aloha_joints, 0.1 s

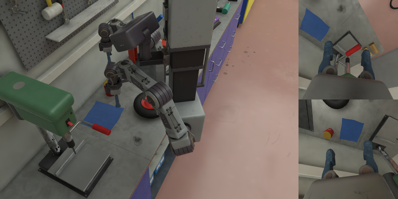R joints 169 2 -38 87 -39 -81 0, 344 -376 1408, 0 0 -100, 0 100 0, 72. L joints 163 -14 55 76 44 -81 13, 308 -48 1392, 0 0 -100, 0 100 0, 72. Torso joints 671. Base. Camera 215 804 2245, -5 -69 -72, -99 12 -4
[2.851, -0.243, 0.964, 1.319, 0.761, -1.420, 0.225, 1.00, 2.942, 0.037, -0.668, 1.510, -0.672, -1.418, 0.005, 1.00, 0.671, 0.000, 0.000, 0.000]

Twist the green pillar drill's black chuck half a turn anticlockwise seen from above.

[2.851, -0.242, 0.966, 1.320, 0.762, -1.419, 0.226, 1.00, 2.942, 0.036, -0.668, 1.511, -0.673, -1.418, 0.005, 1.00, 0.671, 0.026, 0.006, -0.020]
